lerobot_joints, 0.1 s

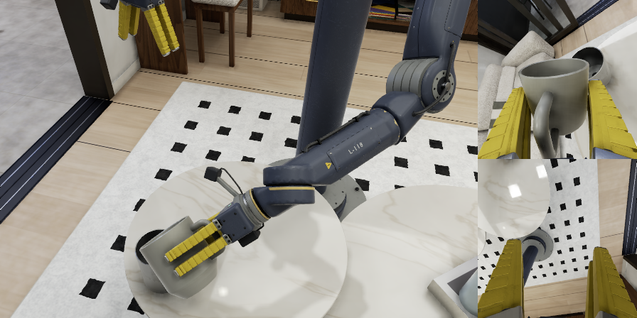R joints 71 35 -84 104 109 -108 91, 558 -161 904, 0 0 -100, 20 -98 0, 110. L joints 29 20 -24 59 69 -36 107, 778 244 708, 73 -39 -56, -69 -45 -57, 98. Camera 974 606 1325, -50 -53 -68, -74 68 1
{"right_j1.pos": 71.5, "right_j2.pos": 35.4, "right_j3.pos": -83.9, "right_j4.pos": 104.4, "right_j5.pos": 108.9, "right_j6.pos": -108.3, "right_j7.pos": 91.2, "right_grip.pos": 100, "left_j1.pos": 29.3, "left_j2.pos": 19.9, "left_j3.pos": -24.5, "left_j4.pos": 59.0, "left_j5.pos": 69.5, "left_j6.pos": -36.4, "left_j7.pos": 106.9, "left_grip.pos": 89}

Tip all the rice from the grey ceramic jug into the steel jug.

{"right_j1.pos": 71.4, "right_j2.pos": 35.4, "right_j3.pos": -83.9, "right_j4.pos": 104.4, "right_j5.pos": 108.9, "right_j6.pos": -108.2, "right_j7.pos": 91.2, "right_grip.pos": 100, "left_j1.pos": 29.8, "left_j2.pos": 19.4, "left_j3.pos": -24.7, "left_j4.pos": 58.6, "left_j5.pos": 67.0, "left_j6.pos": -36.5, "left_j7.pos": 108.0, "left_grip.pos": 81}
